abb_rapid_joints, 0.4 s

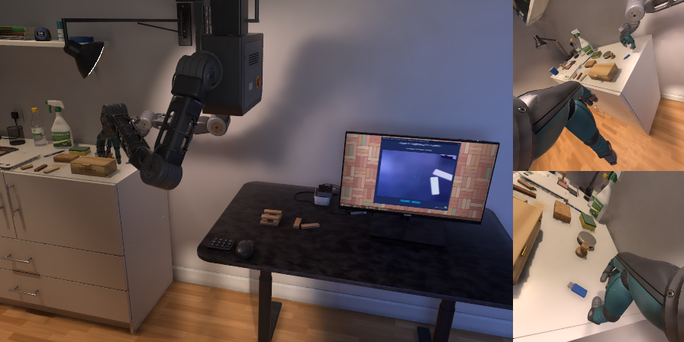R joints 15 12 -9 81 -11 -64 42, 609 -321 158, 3 -1 -100, 86 -51 3, 20, tips 17 23 106, 17 71 107, 6 44 74, -10 40 66. L joints 6 31 -24 126 31 -77 4, 443 133 299, 0 0 -100, -82 57 -1, 96, tips 15 12 123, 21 -106 124, 4 -106 125, -13 -107 122. Torso joints 518. Base. Camera -449 1479 820, 21 -91 -35, -97 -23 2
T_ROB_R: MoveAbsJ [15.3,12.2,-8.9,80.8,-10.6,-63.6,42.4], vmax, fine, tool0;
T_ROB_R: g_MoveTo 19.8;
T_ROB_R: Set_thumb [16.6,22.6,106.0];
T_ROB_R: Set_index [16.8,71.1,107.2];
T_ROB_R: Set_middle [6.1,43.5,73.9];
T_ROB_R: Set_ring [-9.9,39.9,65.7];
T_ROB_L: MoveAbsJ [6.5,30.8,-24.0,125.6,31.1,-77.2,4.3], vmax, fine, tool0;
T_ROB_L: g_MoveTo 96.0;
T_ROB_L: Set_thumb [15.0,12.0,123.1];
T_ROB_L: Set_index [21.1,-105.7,124.2];
T_ROB_L: Set_middle [4.0,-106.2,125.3];
T_ROB_L: Set_ring [-12.6,-106.9,121.5];
Set_torso [518.2];
Set_base [0.0,0.0,0.0];

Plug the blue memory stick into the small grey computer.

T_ROB_R: MoveAbsJ [17.1,10.9,-9.5,74.2,-12.1,-60.5,43.8], vmax, fine, tool0;
T_ROB_R: g_MoveTo 18.6;
T_ROB_R: Set_thumb [16.6,23.0,106.7];
T_ROB_R: Set_index [17.0,70.2,107.9];
T_ROB_R: Set_middle [6.7,43.5,74.6];
T_ROB_R: Set_ring [-10.1,40.5,66.3];
T_ROB_L: MoveAbsJ [6.4,30.8,-24.0,125.6,31.2,-77.2,4.3], vmax, fine, tool0;
Set_base [-0.2,0.0,0.0];
